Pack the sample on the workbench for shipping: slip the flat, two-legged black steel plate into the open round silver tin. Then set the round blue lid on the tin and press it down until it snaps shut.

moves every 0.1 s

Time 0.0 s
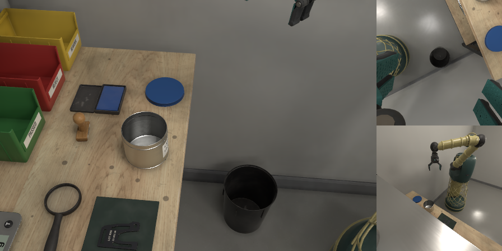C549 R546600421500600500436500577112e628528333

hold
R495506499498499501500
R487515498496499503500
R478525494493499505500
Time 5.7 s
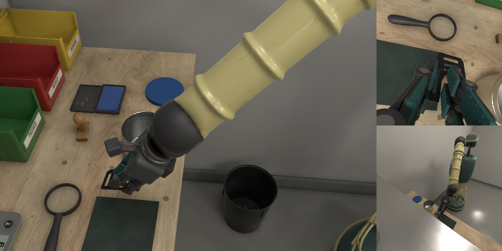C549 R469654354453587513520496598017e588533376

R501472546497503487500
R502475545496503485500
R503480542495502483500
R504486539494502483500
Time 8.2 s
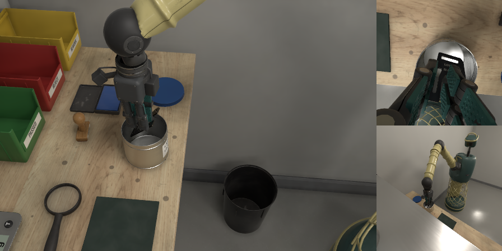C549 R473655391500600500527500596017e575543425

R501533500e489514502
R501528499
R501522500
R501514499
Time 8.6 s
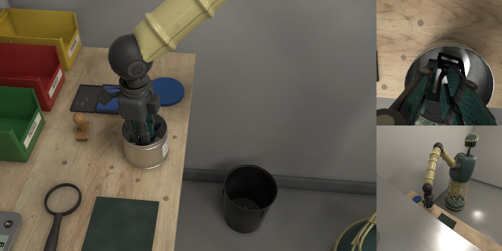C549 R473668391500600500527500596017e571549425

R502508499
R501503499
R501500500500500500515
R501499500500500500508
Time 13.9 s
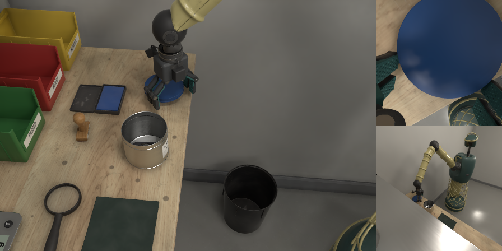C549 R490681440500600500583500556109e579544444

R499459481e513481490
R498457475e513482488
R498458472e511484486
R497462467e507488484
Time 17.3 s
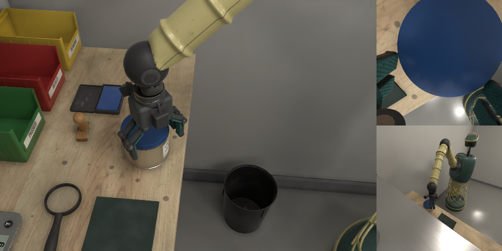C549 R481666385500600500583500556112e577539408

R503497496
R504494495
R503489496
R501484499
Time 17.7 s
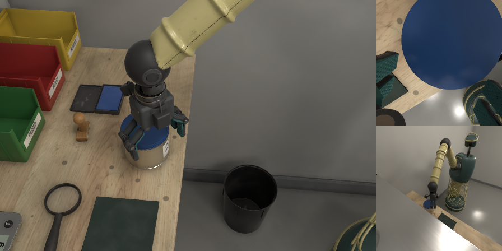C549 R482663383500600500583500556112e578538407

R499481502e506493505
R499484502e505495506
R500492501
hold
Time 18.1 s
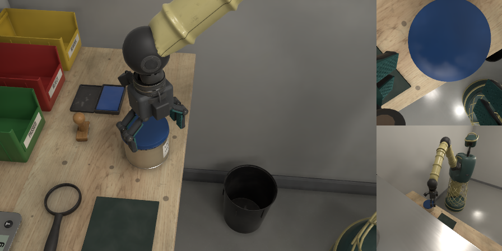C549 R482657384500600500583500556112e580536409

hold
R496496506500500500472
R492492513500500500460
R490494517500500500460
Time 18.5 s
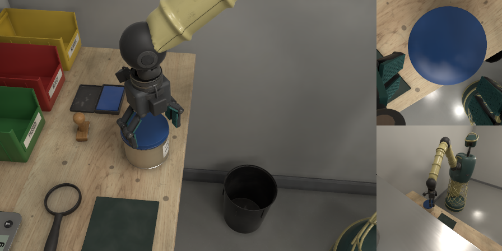C549 R480656386500600500583500556100e580536411

R489498518500500500460
R489503516500500500470
R492508512
R496510507
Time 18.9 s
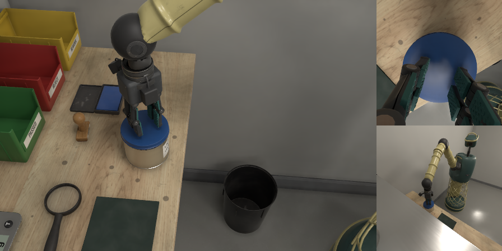C549 R475657394501600500583500556040e577539414

R499510502
R501509500
R501510499
R501514499
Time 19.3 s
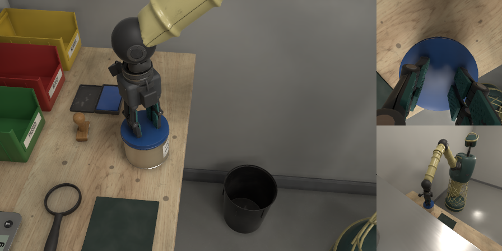C549 R475660395500600500583500556040e576541414

R501517500e495506502
R501517500e496506503
Re496506501
R501517500500500499500
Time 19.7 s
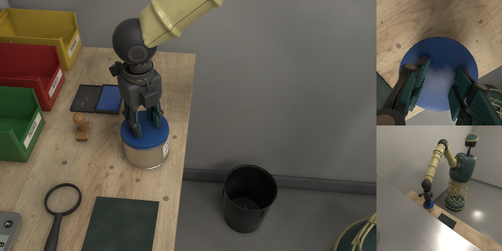C549 R475660395499600500583501556041e575541414

hold
R501515500
R501505500
R501493499500500499520
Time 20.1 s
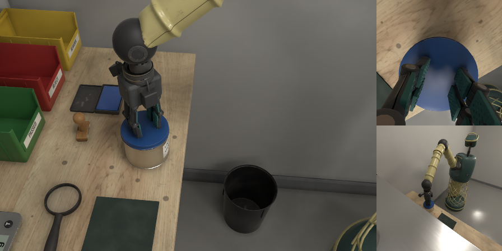C549 R475660395499600500583501556040e576540414

R503479496
R506466492500500500540e513486500
R510464487500500500540e514484498
R512470484500500500535e514484495
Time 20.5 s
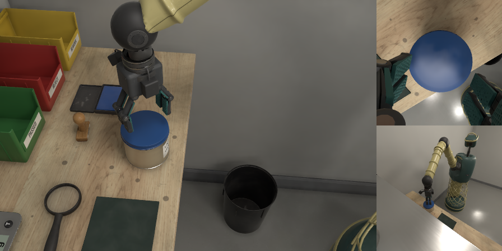C549 R477648392500600500583500556095e581535414

R510477484e513486493
R508483487e510490494
R505490493e505495497
Re501499499
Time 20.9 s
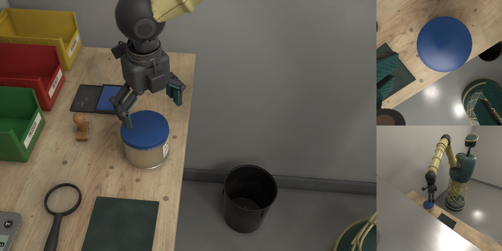C549 R480641386500600500583500556112e586530411

hold
hold
R501500500
hold
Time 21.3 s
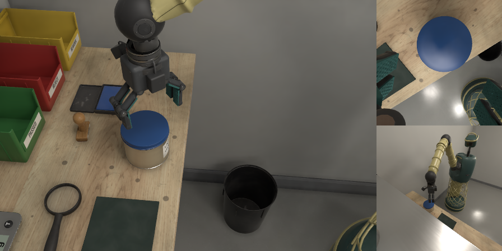C549 R480641386500600500583500556112e585530411

hold
hold
hold
hold
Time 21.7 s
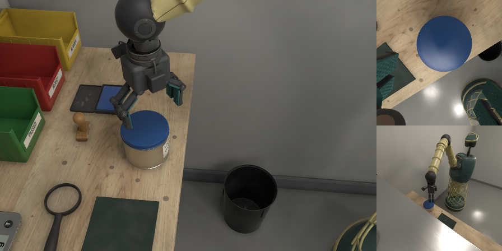C549 R480641386500600500583500556112e586530411

R501499499
hold
hold
hold
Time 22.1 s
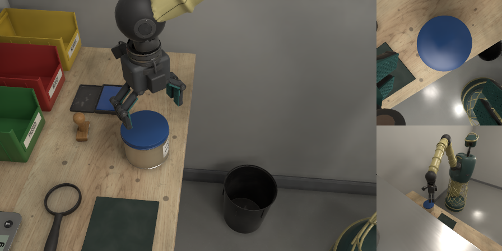C549 R480641386500600500583500556112e586530411

hold
hold
hold
hold
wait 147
done
